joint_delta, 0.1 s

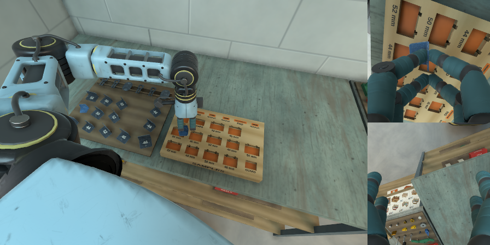R joints 104 91 -75 123 106 -114 -54, 332 -371 323, 0 0 -100, 0 100 0, 112, tips 19 -66 131, 19 66 131, -19 66 131, -19 -66 131. L joints 68 67 -81 124 -99 83 93, 377 224 105, -4 -7 -100, 80 60 -7, 0, tips 19 5 130, 19 -7 131, -19 -5 130, -19 5 130. Torso joints 713. Base. Head 36 56. Camera 110 41 601, 45 33 -83, 59 -81 0

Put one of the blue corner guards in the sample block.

R500501500500501500499500t500500500i500500500r500500500 L506368502450496516531500t500488494i500519490m500517490r500483490 B500500500
